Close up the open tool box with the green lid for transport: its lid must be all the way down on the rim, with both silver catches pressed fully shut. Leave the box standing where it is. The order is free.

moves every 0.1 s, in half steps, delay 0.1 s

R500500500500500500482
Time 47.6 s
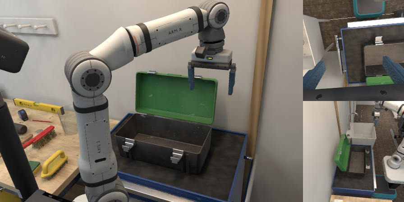C528 R538598441499600500409499541110e457560403

R495500520500492498500
R486500551502480496500
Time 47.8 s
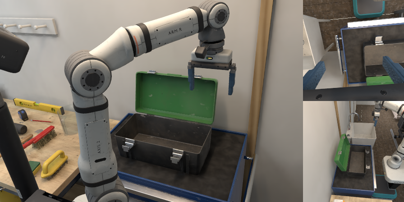C528 R538598443500600500408500539104e457560404

R479504581502466496500
R476508601502456494500
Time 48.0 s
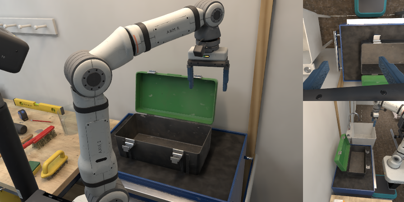C528 R536598448501600501405501532092e457560404

R474508617504450492500
R473502625506448492500
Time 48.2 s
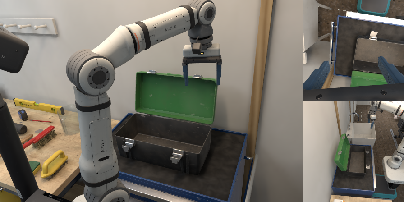C528 R533599463504600502401504510092e460561407

R473504625506448492500
R475510625504448492500
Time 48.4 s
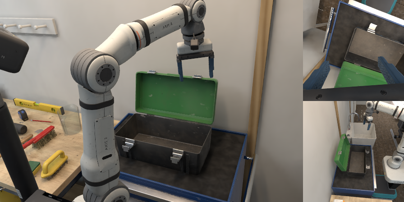C528 R530600477507600505401507490092e462561411

R474512623504448492500
R475510625506448492500
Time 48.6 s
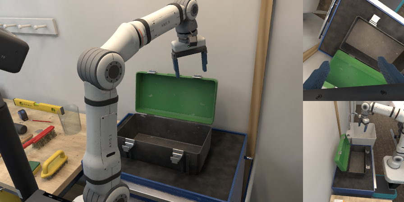C528 R528601490509599507405510471092e465562416

R476510623506448492500
R478512621506448492500
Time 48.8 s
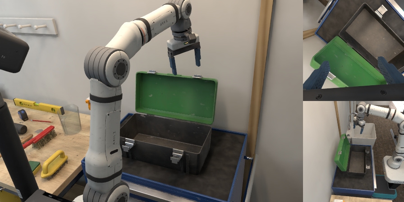C528 R526602500510599509410513458092e467563420

R476514619504450492500
R474514619504450492500
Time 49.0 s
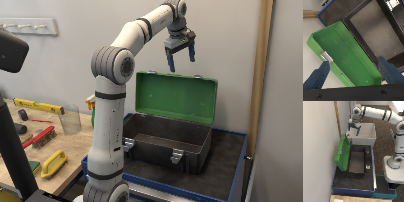C528 R523603516511599513423516438092e470566431

R470516621506448492500
R470522623506448492500
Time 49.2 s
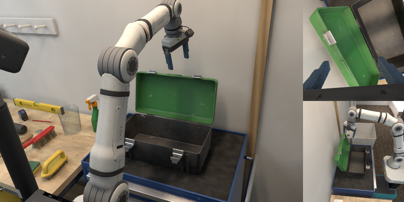C528 R520605529511598516437520425092e472570439

R474524605504454494500
R481522579504466496500
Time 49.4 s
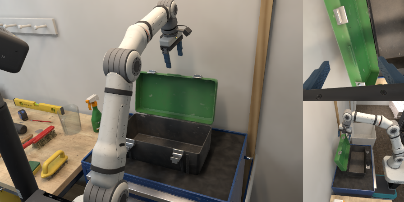C528 R518607539510598519449521417092e473572444

R492512544504480496500
R497504516502490498500
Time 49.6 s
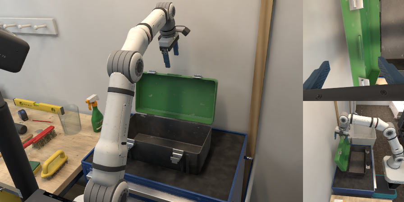C528 R516609546510597521458523412092e474576451

hold
hold
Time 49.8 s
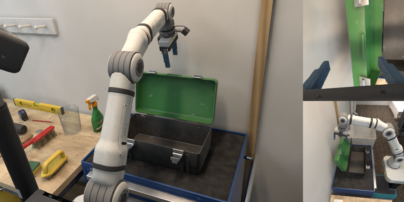C528 R516610547510597521461523411092e474577453

hold
R500502500
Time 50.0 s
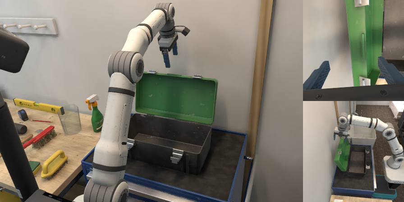C528 R516610547510597521461523411092e474577452

R500514500e500516500
R500530500e500532500
